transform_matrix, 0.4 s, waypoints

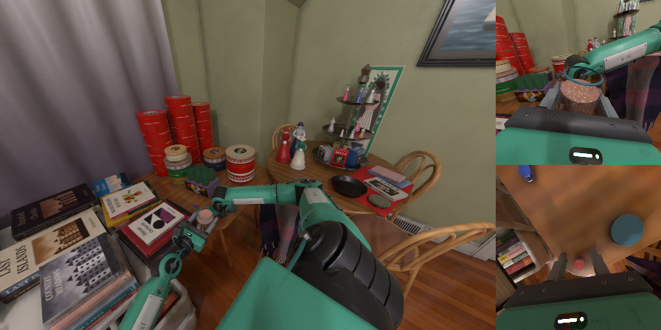R 588 -481 22, 27 -9 -96, -32 -95 0, 46. L 504 -353 206, 22 -98 0, -94 -21 -28, 65. Camera 107 -77 722, 50 -70 -52, -81 -58 0
right matrix: 0.907 -0.321 0.274 0.588 -0.307 -0.947 -0.095 -0.481 0.290 0.002 -0.957 0.022; gripper: 0.046
left matrix: -0.276 -0.935 0.222 0.504 -0.062 -0.213 -0.975 -0.353 0.959 -0.282 0.001 0.206; gripper: 0.065

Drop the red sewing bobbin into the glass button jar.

right matrix: 0.907 -0.322 0.272 0.582 -0.307 -0.947 -0.094 -0.479 0.287 0.002 -0.958 0.016
left matrix: -0.275 -0.935 0.222 0.505 -0.061 -0.214 -0.975 -0.354 0.959 -0.282 0.001 0.207; gripper: 0.055
